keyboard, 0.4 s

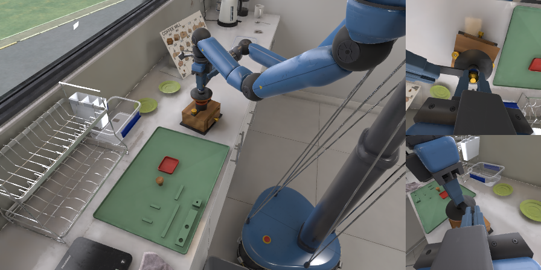R 35 664 1056, -79 41 -47, -51 0 86, 7. L -2 668 979, 0 100 0, -43 0 -90, 23. Base. Camera 1737, 1 71 70, 100 -1 0

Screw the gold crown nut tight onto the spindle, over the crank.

R> x7 L> e7 z14
